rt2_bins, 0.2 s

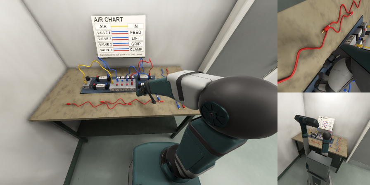R 489 119 923, 55 -43 -72, 19 90 -40, 7, tips 18 31 106, 18 63 108, 6 43 74. Base. Head 0 49. Camera 18 172 1473, 66 0 -75, -1 -100 0

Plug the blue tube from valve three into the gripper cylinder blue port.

0 122 96 121 118 146 121 235 128 128 128 128 128 128 128 128 128 128 128 128 128 128
